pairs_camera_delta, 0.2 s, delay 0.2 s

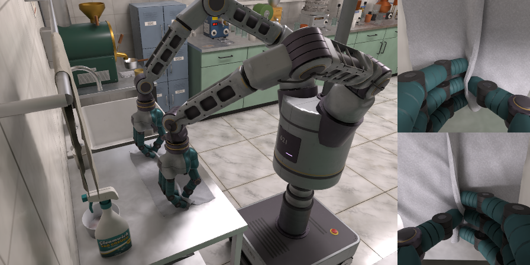R -237 85 1418, 0 85 52, -89 24 -38, 0, tips 0 -16 231, 37 5 233, 0 12 234, -37 3 233. L -74 255 1136, 1 86 52, 89 -24 38, 0, tips 0 20 231, 37 -4 233, 0 -8 234, -37 -2 233. Camera 1695, 0 -86 -52

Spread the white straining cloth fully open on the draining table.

R: position x=+3 y=+7 z=+2 rotation rx=+0.0 ry=+0.1 rz=-0.2 grip=+1 thumb thumb_x=+0 thumb_y=+7 thumb_z=-3 index index_x=+0 index_y=+0 index_z=+0 middle middle_x=+0 middle_y=-6 middle_z=-1 ring ring_x=+0 ring_y=+1 ring_z=+0 | L: position x=-1 y=+5 z=+6 rotation rx=+0.1 ry=-0.1 rz=+0.2 grip=+1 thumb thumb_x=+0 thumb_y=-7 thumb_z=-2 index index_x=+0 index_y=+1 index_z=+0 middle middle_x=+0 middle_y=+6 middle_z=-1 ring ring_x=+0 ring_y=+0 ring_z=+0
